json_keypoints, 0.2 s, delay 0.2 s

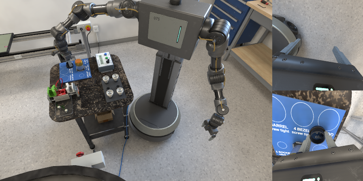R 287 -745 792, 0 0 -100, -35 -94 0, 46. L 180 490 518, 0 0 -100, 77 64 0, 110. Base. Camera 968 245 1730, -57 -29 -77, -47 88 2
{"right": {"points": [287.4, -745.7, 911.8, 298.8, -714.8, 791.8, 275.5, -776.2, 791.7]}, "left": {"points": [180.4, 489.9, 638.5, 230.0, 531.6, 518.4, 130.3, 448.2, 518.6]}, "base": [0.0, 0.0, 0.000]}

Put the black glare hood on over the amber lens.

{"right": {"points": [287.3, -743.8, 977.6, 297.1, -717.5, 857.6, 277.3, -769.9, 857.6]}, "left": {"points": [180.5, 490.1, 638.3, 230.1, 531.8, 518.2, 130.3, 448.4, 518.4]}}
